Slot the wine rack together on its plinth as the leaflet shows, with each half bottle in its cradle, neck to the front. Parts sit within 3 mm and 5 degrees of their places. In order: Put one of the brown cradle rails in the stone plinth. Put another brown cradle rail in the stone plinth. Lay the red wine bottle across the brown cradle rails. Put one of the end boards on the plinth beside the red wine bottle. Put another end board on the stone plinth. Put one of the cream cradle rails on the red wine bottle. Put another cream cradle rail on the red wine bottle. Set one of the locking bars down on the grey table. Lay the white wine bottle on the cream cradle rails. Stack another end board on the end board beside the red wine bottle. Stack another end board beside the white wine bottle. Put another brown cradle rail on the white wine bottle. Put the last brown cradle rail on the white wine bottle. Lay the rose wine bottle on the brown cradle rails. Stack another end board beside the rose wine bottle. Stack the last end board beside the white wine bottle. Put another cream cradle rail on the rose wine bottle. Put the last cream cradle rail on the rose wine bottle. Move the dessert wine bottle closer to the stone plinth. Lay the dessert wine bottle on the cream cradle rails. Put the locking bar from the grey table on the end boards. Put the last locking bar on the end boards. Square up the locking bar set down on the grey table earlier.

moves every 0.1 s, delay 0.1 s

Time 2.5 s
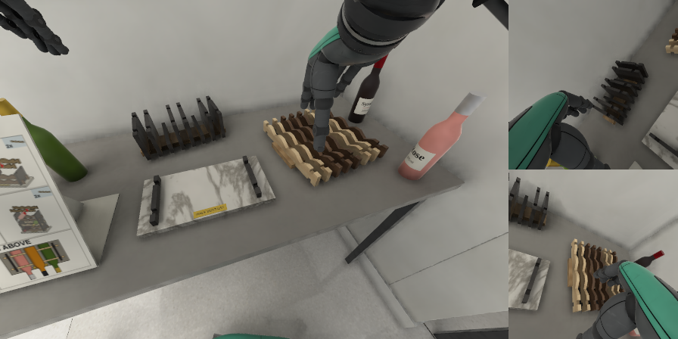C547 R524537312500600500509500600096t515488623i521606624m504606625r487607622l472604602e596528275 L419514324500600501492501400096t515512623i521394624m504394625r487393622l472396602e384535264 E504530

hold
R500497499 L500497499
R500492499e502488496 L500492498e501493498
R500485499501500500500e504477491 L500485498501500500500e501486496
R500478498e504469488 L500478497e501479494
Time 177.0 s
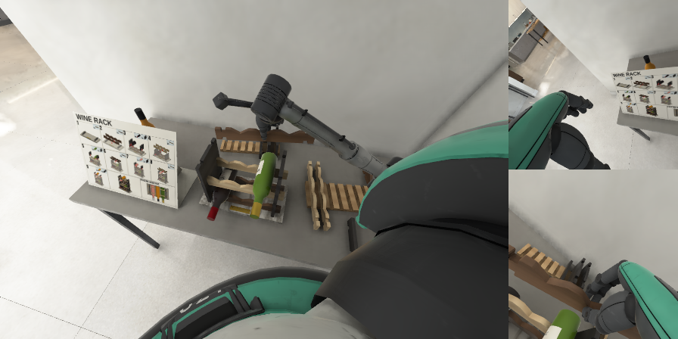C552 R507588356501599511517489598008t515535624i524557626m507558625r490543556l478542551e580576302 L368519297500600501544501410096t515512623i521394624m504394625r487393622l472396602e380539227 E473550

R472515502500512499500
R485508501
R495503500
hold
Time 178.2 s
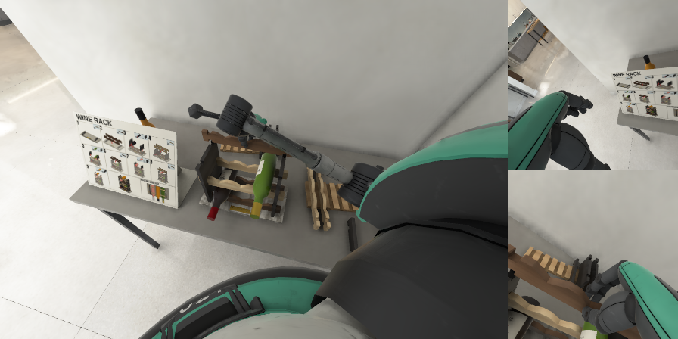C552 R496596357499599512529488595008t515535624i524557626m507558625r490543556l478542551e565582304 L368519297500600501544501410096t515512623i521394624m504394625r487393622l472396602e380540227 E473550

R500510500
R500510500
R501509499
R501507499
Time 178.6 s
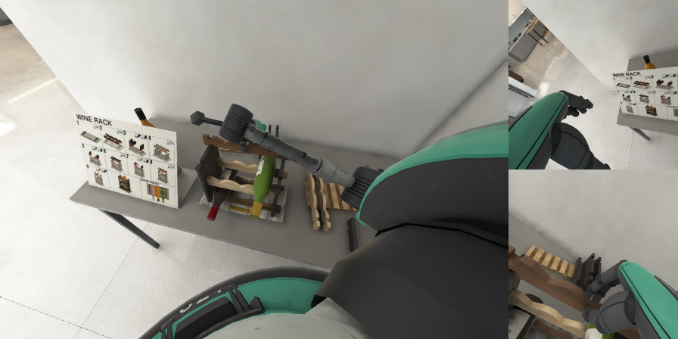C552 R496600357499599513528488595008t515535624i524557626m507558625r490543556l478542551e566583302 L368519297500600501544501410096t515512623i521394624m504394625r487393622l472396602e380540227 E473550

R501504500
R500502500
hold
hold
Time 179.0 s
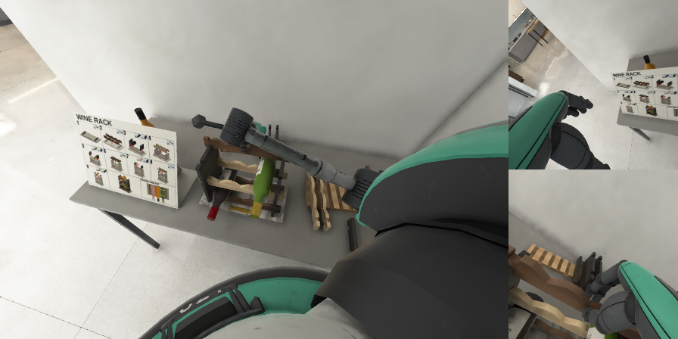C552 R496602356499599513528488595008t515535624i524557626m507558625r490543556l478542551e567584301 L368519297500600501544501410096t515512623i521394624m504394625r487393622l472396602e380539227 E473550

hold
Rt502506499i499496499m499497499
Rt500499500i500499500m500499500
Ri500501500m500501500
Rt500499500i500502500m500502500
Rt500499500i500503500m500503500
Rt500498500i500503500m500503500
Rt500494500i500507500m500505500r500498504l500499503
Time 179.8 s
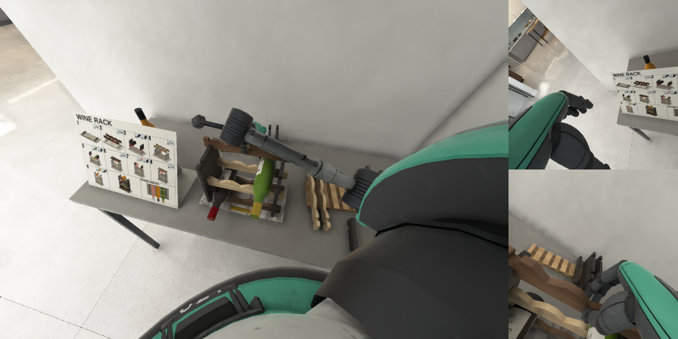C552 R496602356499599513528488595012t515533625i525559626m507560626r490543556l478542551e567584301 L368519297500600501544501410096t515512623i521394624m504394625r487393622l472396602e380540227 E473550

Rt500496500i499506499
Ri499503499r500498507l501498506
Rr500500504l500500503
Rr500500504l500500503
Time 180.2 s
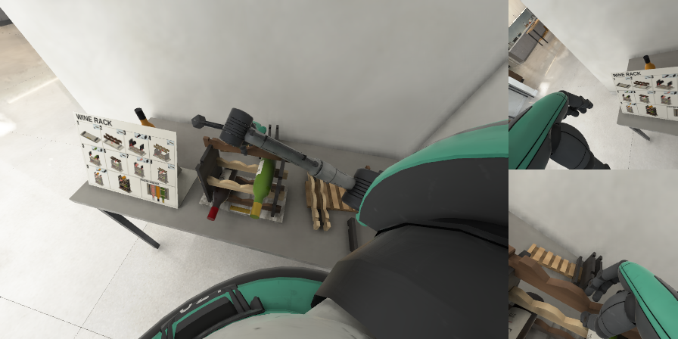C552 R496602356499599513528488595022t515528625i524565626m507565626r490541560l478540554e567584301 L368519297500600501544501410096t515512623i521394624m504394625r487393622l472396602e380539227 E473550

hold
R501492500r500500502l501500502
R501477500
R507468504500498500500t500502500i500498500m500499500r500499501l501499502
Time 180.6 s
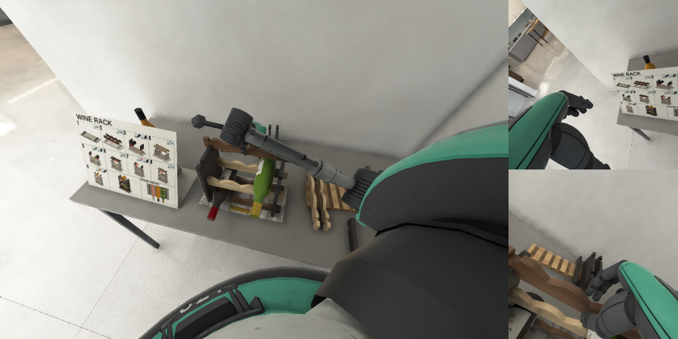C552 R496601356499599513528488595022t515528625i524565625m507565626r490541564l478540558e567584302 L368519297500600501544501410096t515512623i521394624m504394625r487393622l472396602e380540227 E473550

R520469511499493500500r500499501l500499501
R534477517498487499500i500499500l500499501e538482503
R544483521498484499500e551477496
R549489521499482499500
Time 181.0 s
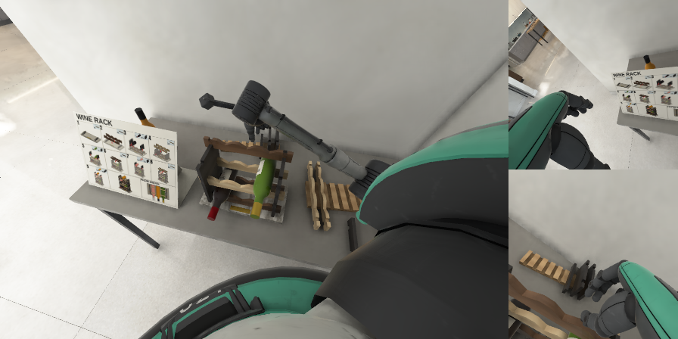C552 R504589360498599512519489598019t515530625i524564625m507564626r490540566l478539559e574579304 L368519297501600501544501410096t515512623i521394624m504394625r487393622l472396602e380539227 E473550

R550494517499482500500
R549501510499482499500
R547508503499482499500e548479463
R545515496499481499500e534496454
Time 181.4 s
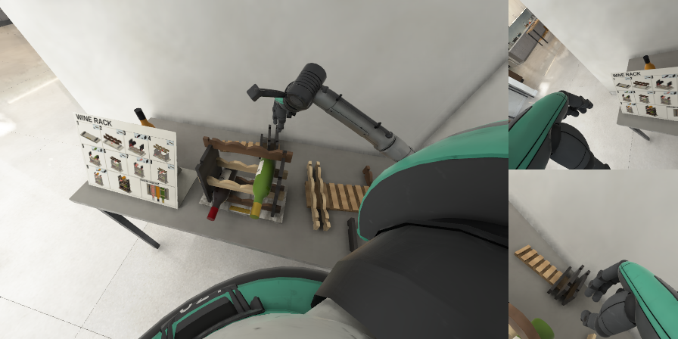C552 R524587367497599510493490599019t515530625i524564625m507564626r490540566l478539560e597567296 L368519297500600501544501410096t515512623i521394624m504394625r487393622l472396602e380540227 E473550

R546521491499482500500e523508448
R548525488499482499500e517510447
R548526487499482499500
R548526486499482499500
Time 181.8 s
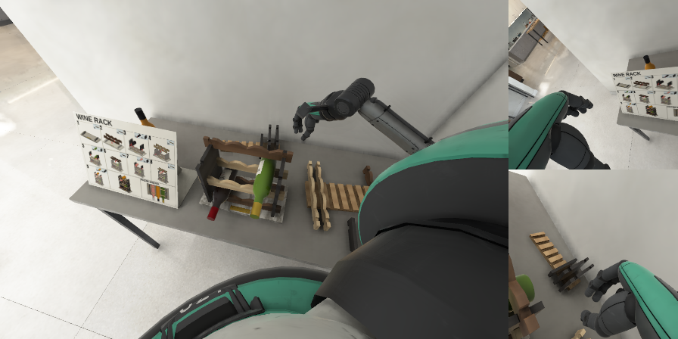C552 R543594364496600508467491594019t515530625i524564625m507564626r490540566l478539560e608568275 L368519297500600501544501410096t515512623i521394624m504394625r487393622l472396602e380539227 E473550

R548526486499482498500
R547526487499482498500
R546526487499482499500
R546526486499481499500
